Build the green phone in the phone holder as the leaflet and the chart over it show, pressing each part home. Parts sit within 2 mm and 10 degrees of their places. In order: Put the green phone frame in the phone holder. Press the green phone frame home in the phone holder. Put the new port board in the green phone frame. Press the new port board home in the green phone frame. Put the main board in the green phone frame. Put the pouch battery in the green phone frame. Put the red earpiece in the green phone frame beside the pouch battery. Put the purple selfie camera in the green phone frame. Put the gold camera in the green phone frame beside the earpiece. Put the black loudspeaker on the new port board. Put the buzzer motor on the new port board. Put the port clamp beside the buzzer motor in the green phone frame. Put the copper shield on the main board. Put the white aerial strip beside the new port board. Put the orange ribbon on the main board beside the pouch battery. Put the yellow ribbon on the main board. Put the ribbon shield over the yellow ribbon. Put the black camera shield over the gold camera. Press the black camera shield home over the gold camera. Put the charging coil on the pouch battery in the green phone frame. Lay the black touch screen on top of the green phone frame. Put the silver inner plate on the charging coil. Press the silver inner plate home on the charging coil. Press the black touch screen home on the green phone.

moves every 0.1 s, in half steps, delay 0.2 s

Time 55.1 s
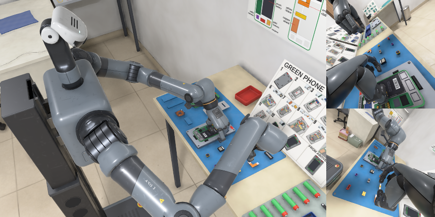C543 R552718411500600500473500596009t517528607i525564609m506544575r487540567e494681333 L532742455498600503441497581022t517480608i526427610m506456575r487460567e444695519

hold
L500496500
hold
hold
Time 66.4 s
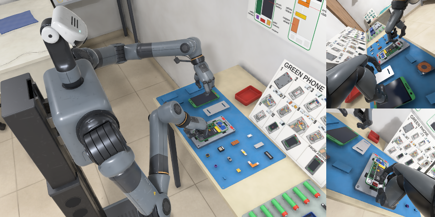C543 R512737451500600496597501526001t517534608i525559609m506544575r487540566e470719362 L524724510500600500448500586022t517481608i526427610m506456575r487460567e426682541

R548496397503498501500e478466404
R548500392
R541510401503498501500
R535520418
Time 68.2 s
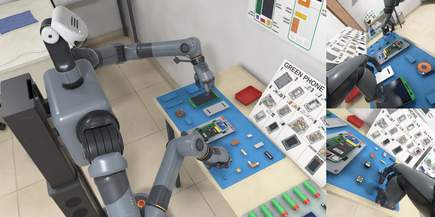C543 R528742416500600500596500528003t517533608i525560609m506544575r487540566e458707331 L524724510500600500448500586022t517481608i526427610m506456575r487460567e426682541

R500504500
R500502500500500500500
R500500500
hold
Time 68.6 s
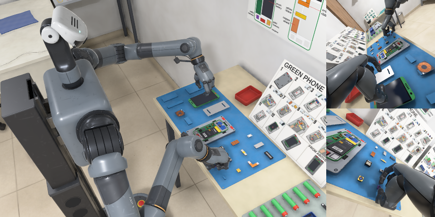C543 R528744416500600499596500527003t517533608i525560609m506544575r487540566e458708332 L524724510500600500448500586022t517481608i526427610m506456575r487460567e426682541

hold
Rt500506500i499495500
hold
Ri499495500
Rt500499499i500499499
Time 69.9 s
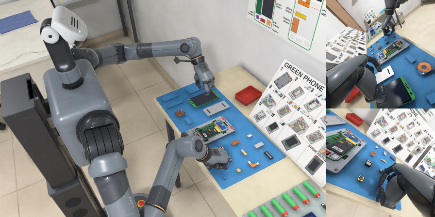C543 R528744416500600500596500527000t517536607i525556609m506544570r487540562e458708332 L524724510500600500448500586022t517481608i526427610m506456575r487460567e426682541

R499484505
R494476513
R485474534m500501498r500501498
R479476562e533522543
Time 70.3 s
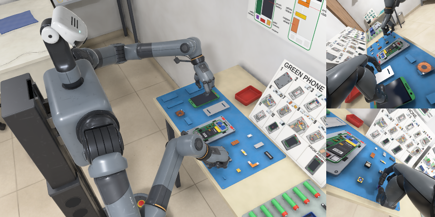C543 R528742417500600500596500527000t517536607i525556609m506544567r487541559e458708332 L524724510500600500448500586022t517481608i526427610m506456575r487460567e426682541

R471482585e541530564
R465490598500502500500e537534578
R463498601e533532587
R461500602
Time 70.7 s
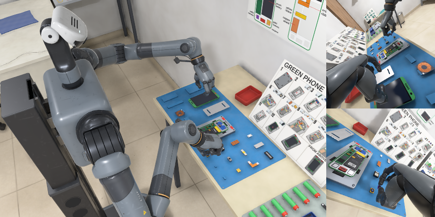C543 R523737431500600499596500527000t517536607i525556609m506545565r487542558e464712341 L524724510500600500448500586022t517481608i526427610m506456575r487460567e426682541

R462502597
R468504587
R476506565
R485508541
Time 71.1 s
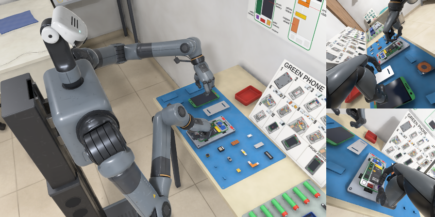C543 R515738452501600499597500526000t517536607i525556609m506545565r487542558e470718360 L524724510500600500448500586022t517481608i526427610m506456575r487460567e426682541

R492508521
hold
R500502500
hold
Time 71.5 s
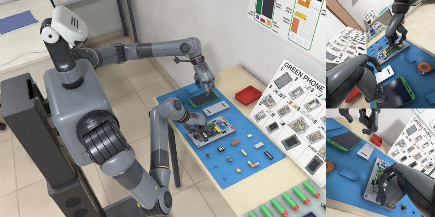C543 R512739460500600499597500526000t517536607i525556609m506545565r487542558e471720369 L524724510500600500448500586022t517481608i526427610m506456575r487460567e426682541

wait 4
R500506500
R500510500
R502510499
R500508500
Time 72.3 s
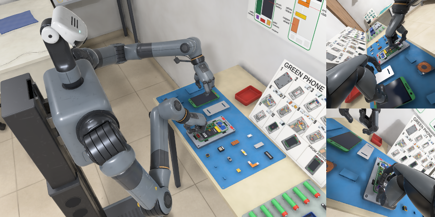C543 R512740460500600500597500526000t517536607i525556609m506545565r487542558e471720369 L524724510500600500448500586022t517481608i526427610m506456575r487460567e426682541

R499506498
hold
R500502500
hold
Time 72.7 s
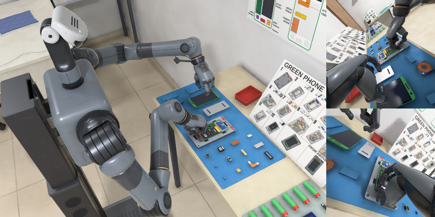C543 R512742460500600499597500526000t517536607i525556609m506545565r487542558e470720368 L524724510500600500448500586022t517481608i526427610m506456575r487460567e426682541

hold
hold
Rt501502499i500498499
R500498500t500499500i500499500
Ri500501500
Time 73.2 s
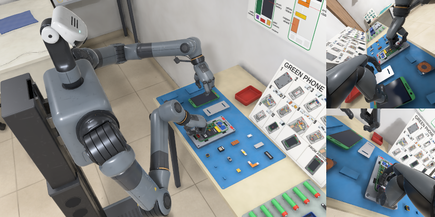C543 R512742460500600499597500526000t517536607i525556609m506545565r487542558e470720368 L524724510500600500448500586022t517481608i526427610m506456575r487460567e426682541

Rt500498500i500502500
Rt500498500i500504500m500500502r500499502
Rm500499505r500499505
Rm500500506r500499505
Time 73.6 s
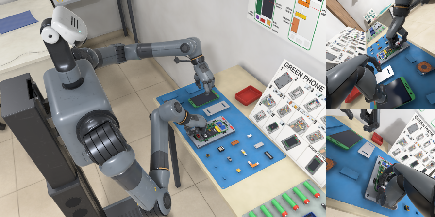C543 R512742460500600499597500526000t517535607i525557609m506545565r487542558e470720368 L524724510500600500448500586022t517481608i526427610m506456575r487460567e426682541

Rm500500506r500499506
Rm500500505
Rr500500503
R500496500
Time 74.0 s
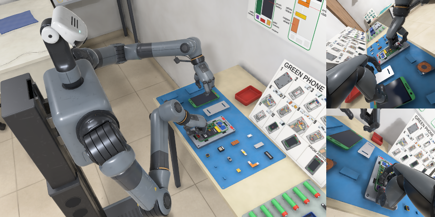C543 R512742460500600499597500526003t517533607i525560609m506544571r487540563e470720368 L524724510500600500448500586022t517481608i526427610m506456575r487460567e426682541

R500490500
R494488494e504498495
R484494484e497498483
R482502481
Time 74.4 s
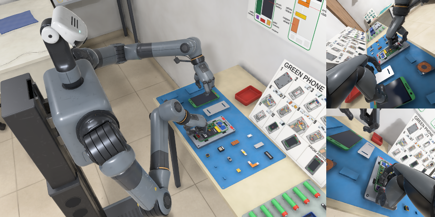C543 R512741460500600500597500526003t517533607i525560609m506544574r487540566e471720369 L524724510500600500448500586022t517481608i526427610m506456575r487460567e426682541

R490506487 L499500498
R498508497
R501512502
R501510502
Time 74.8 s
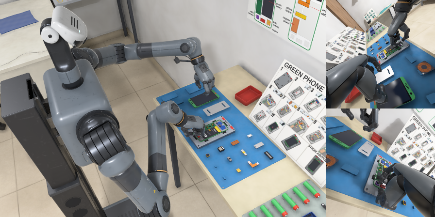C543 R509741457501600500597499526003t517533607i525560609m506544574r487540566e469720365 L524724510500600500448500586022t517481608i526427610m506456575r487460567e426682541

hold
R497498499i500501501
R499488498
R500480500i500501501
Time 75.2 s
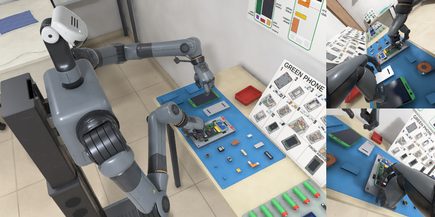C543 R510742457501600500597499526002t517533607i525559608m506544574r487540566e469720365 L524724510500600500448500586022t517481608i526427610m506456575r487460567e426682541

R500480500
R500486500
hold
R500498500500502500500
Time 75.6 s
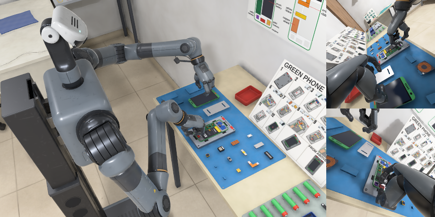C543 R509739457500600500597500526003t517533607i525560609m506544574r487540566e470720366 L524724510500600500448500586022t517481608i526427610m506456575r487460567e426682541

R500500500
hold
R503496493t500498500i500501500
R507490484
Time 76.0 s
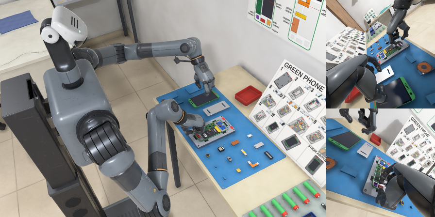C543 R509738457500600500597500525003t517533607i525560609m506544574r487540566e470720367 L524724510500600500448500586022t517481608i526427610m506456575r487460567e426682541

R516488465
R525490441
R532494425e492484432
R534498417e489478423
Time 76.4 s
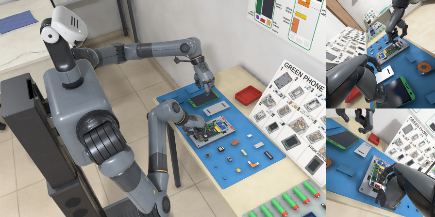C543 R511736454500600500597500525005t517531607i525561609m506544574r487540566e470719364 L524724510500600500448500586022t517481608i526427610m506456575r487460567e426682541

R534508420e482476427
R531520430500502500500e477478437
R521524450
R511522472
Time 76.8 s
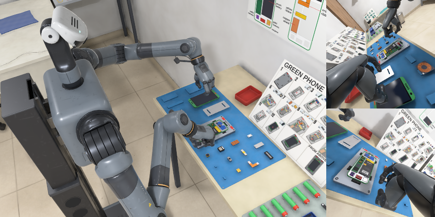C543 R518736437500600500597500525005t517531607i525561609m506544574r487540566e467715348 L524724510500600500448500586022t517481608i526427610m506456575r487460567e426682541

R505516488
R502508496
hold
hold
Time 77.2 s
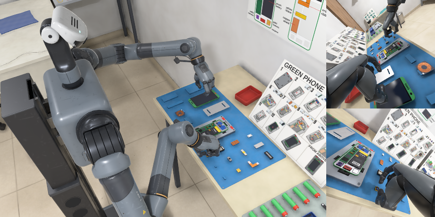C543 R521741430500600500597500525005t517531607i525561609m506544574r487540566e463713341 L524724510500600500448500586022t517481608i526427610m506456575r487460567e426682541

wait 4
R500506500
R498512501500498500500
R498514501
R500510500500498500500
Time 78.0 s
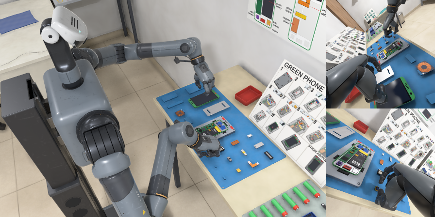C543 R522741430500600500597500524005t517531607i525561609m506544574r487540566e463713341 L524724510500600500448500586022t517481608i526427610m506456575r487460567e426682541

R500506500
R499504498
hold
hold
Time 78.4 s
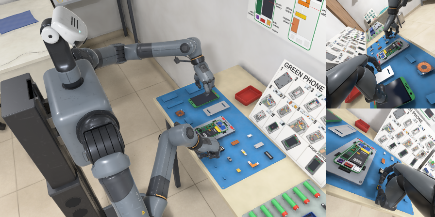C543 R522744430500600500597500526005t517531607i525561609m506544574r487540566e462713341 L524724510500600500448500586022t517481608i526427610m506456575r487460567e426682541

hold
Rt500506500i499495499
hold
Ri499495500
Rt501499500i500499500
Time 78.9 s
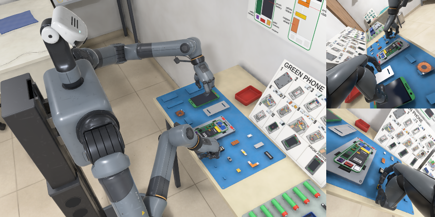C543 R521744429500600500597500526001t517534607i525559609m506544574r487540566e462713341 L524724510500600500448500586022t517481608i526427610m506456575r487460567e426682541

Rt501501498i500498498m500500499r500500499
Rt501503498i500497497m500500497r500500497
Ri500497498
Ri500496499m500500497r500500497
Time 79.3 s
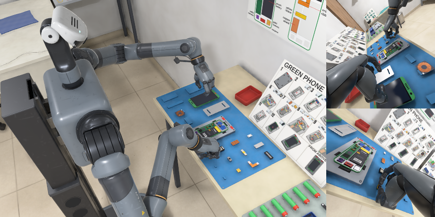C543 R521744429500600500597500526000t517534607i525557609m506544574r487540566e462713341 L524724510500600500448500586022t517481608i526427610m506456575r487460567e426682541

Rm500500497r500500497
Rm500500497r500500497
R500498500t501504498m500500497r500500497
R500492500
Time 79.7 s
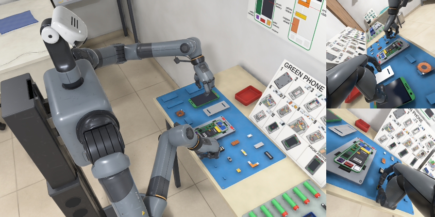C543 R521744429500600500597500526000t517534608i525557609m506544570r487540562e462713341 L524724510500600500448500586022t517481608i526427610m506456575r487460567e426682541

R499484505m500500497r500501498
R497476511
R493472532
R488476558
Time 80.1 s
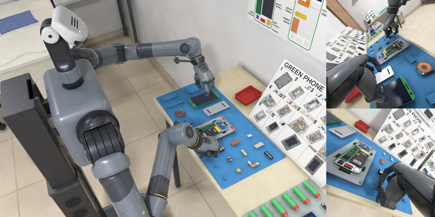C543 R521742430500600500597500526000t517534607i525557609m506544566r487541559e463713341 L524724510500600500448500586022t517481608i526427610m506456575r487460567e426682541

R487484575
R483496577
R487504564e523510554
R490508541500498500500
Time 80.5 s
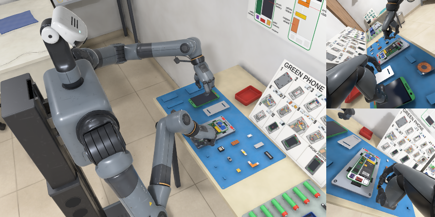C543 R519738443500600500597500526000t517534607i525557609m506544565r487541558e468716352 L524724510500600500448500586022t517481608i526427610m506456575r487460567e426682541

R495508519
R499506505
hold
hold
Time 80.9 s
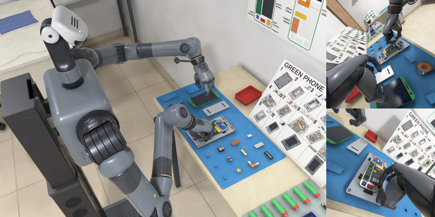C543 R517739450500600499596500526000t517534607i525557609m506544565r487541558e471718360 L524724510500600500448500586022t517481608i526427610m506456575r487460567e426682541

hold
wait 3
R499504498500502500500
R499508498502502499500
R500510500
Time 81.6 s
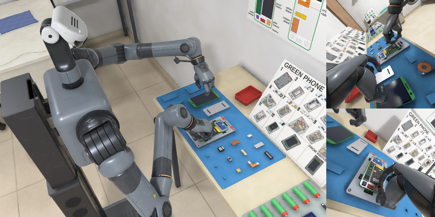C543 R517739450500600500596500526000t517534607i525557609m506544565r487541558e471718360 L524724510500600500448500586022t517481608i526427610m506456575r487460567e426682541

R502508499
R501506497
R499506498
hold
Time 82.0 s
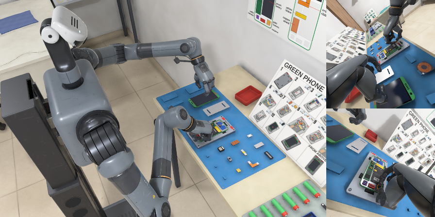C543 R517741450501600500597499526000t517534607i525557609m506544565r487541558e470718359 L524724510500600500448500586022t517481608i526427610m506456575r487460567e426682541

hold
hold
Rt500502500i500498499
Rt500501500i500499500
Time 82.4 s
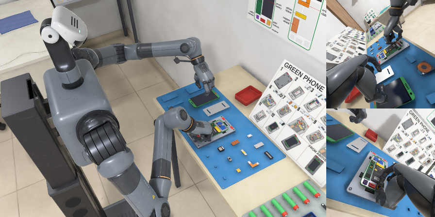C543 R517742450501600500597499526000t517534607i525557609m506544565r487541558e470718359 L524724510500600500448500586022t517481608i526427610m506456575r487460567e426682541

Rt500499500i500501500
Rt500498500i500502500
Rt500497500i500503500
Rt500499500i500503500m500500504r500499503
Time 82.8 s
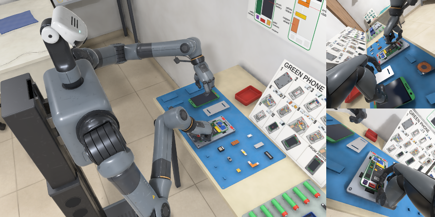C543 R517742450501600500597499526001t517534608i525558609m506544565r487541558e470718359 L524724510500600500448500586022t517481608i526427610m506456575r487460567e426682541

Rm500500506r500499505
Rm500500507r500499506
Rm500500505r500500505
R500498500m500500503
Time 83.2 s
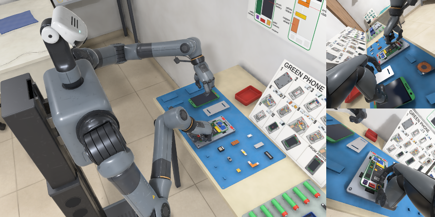C543 R517742450501600500597499526004t517532608i525561609m506544571r487540563e470718359 L524724510500600500448500586022t517481608i526427610m506456575r487460567e426682541

R500496500m500500502r500500502
R500490500
R494490494
R483494487
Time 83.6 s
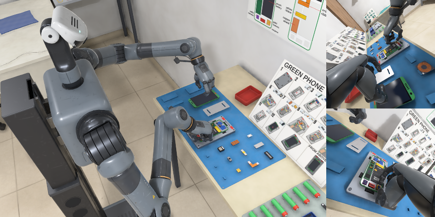C543 R517741450501600500597499526004t517532608i525561609m506544574r487540566e470718359 L524724510500600500448500586022t517481608i526427610m506456575r487460567e426682541

R479502484
R489506490
R498508497
R500510500
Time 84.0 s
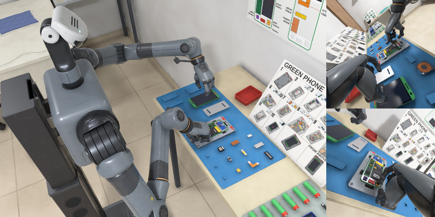C543 R514741448501600500597499526004t517532608i525561609m506544575r487540567e468718357 L524724510500600500448500586022t517481608i526427610m506456575r487460567e426682541

R500510500
hold
R498498501
R498488501
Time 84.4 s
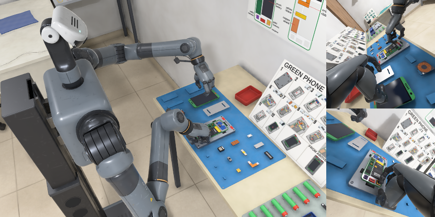C543 R514742448501600501597499526004t517532608i525560609m506544575r487540567e467718356 L524724510500600500448500586022t517481608i526427610m506456575r487460567e426682541

R500480500
R500480500
R500488500
hold
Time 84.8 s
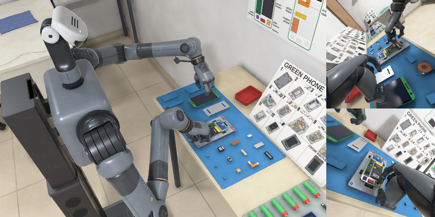C543 R514739448501600500597499526004t517532608i525561609m506544575r487540567e468718357 L524724510500600500448500586022t517481608i526427610m506456575r487460567e426682541

hold
hold
R512492493t500494500i500505500
R530484484t500493500i500506500
R555486472e522486482
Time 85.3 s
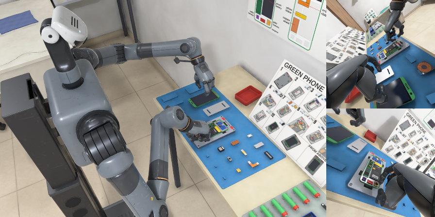C543 R514738448501600500597499526004t517532608i525561609m506544575r487540567e468718357 L524724510500600500448500586022t517481608i526427610m506456575r487460567e426682541

R577494461498500501500e525480476
R582508458e520480474
R571520463
R546524475
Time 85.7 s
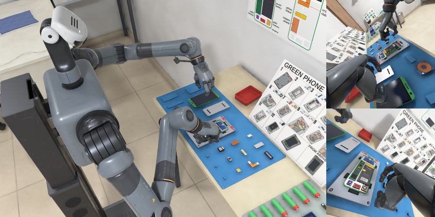C543 R525736442500600500597500526013t517526608i526567609m506544575r487540567e472716354 L524724510500600500448500586022t517481608i526427610m506456575r487460567e426682541

R522520489
R507514496
R502506499
R500502500
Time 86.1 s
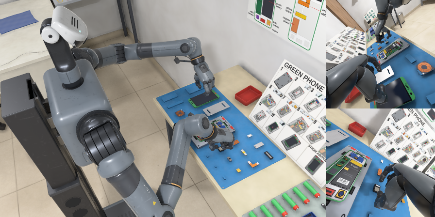C543 R536740437500600500597500526014t517526608i526567609m506544575r487540567e473714351 L524724510500600500448500586022t517481608i526427610m506456575r487460567e426682541

hold
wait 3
R500506500
R500510500
R500512500
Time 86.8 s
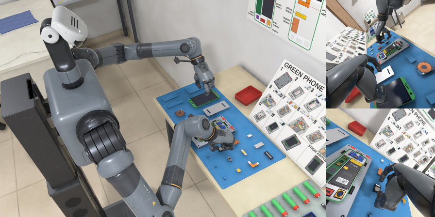C543 R536741437500600500597500526014t517526608i526567609m506544575r487540567e473714351 L524724510500600500448500586022t517481608i526427610m506456575r487460567e426682541

R500510500
hold
R498502501
hold
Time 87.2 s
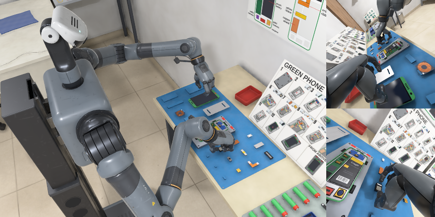C543 R536743437500600500597500526014t517526608i526567609m506544575r487540567e472714351 L524724510500600500448500586022t517481608i526427610m506456575r487460567e426682541

hold
hold
Rt500505500i499494500
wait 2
Rt501499500i500499499
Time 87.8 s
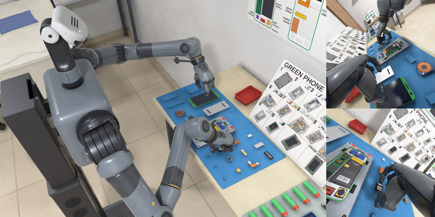C543 R536744437500600500597500525010t517528608i525564610m506544575r487540567e472714351 L524724510500600500448500586022t517481608i526427610m506456575r487460567e426682541

Rt501500499i500497498m500500499r500500499
Rt501502498i500495497m500500497r500500497
Ri500496498
Rt501504499i500496499m500500497r500500497
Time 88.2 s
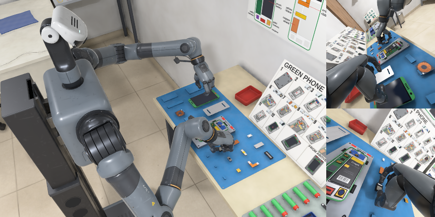C543 R536744437500600500597500526009t517528608i525562609m506544575r487540566e472714351 L524724510500600500448500586022t517481608i526427610m506456575r487460567e426682541

Rm500500497r500500497
Rm500500497r500500497
R500498500t500504498m500500497r500500497
R499494498
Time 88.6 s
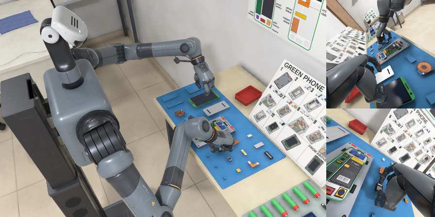C543 R536744437500600500597500525009t517528608i525562609m506544571r487540562e472714351 L524724510500600500448500586022t517481608i526427610m506456575r487460567e426682541

R500484504i500496498m500500497r500501498
R505474516
R511472542
R518476578t501503499r500501499
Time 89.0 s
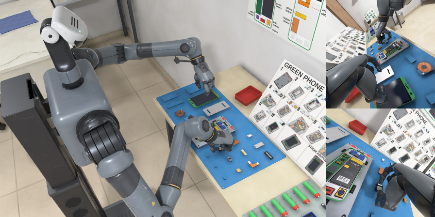C543 R536742437500600500597500526008t517528608i525562610m506544567r487540559e472714351 L524724510500600500448500586022t517481608i526427610m506456575r487460567e426682541

R522486596
R522498599
R518506580500498500500
R511508549e521492539
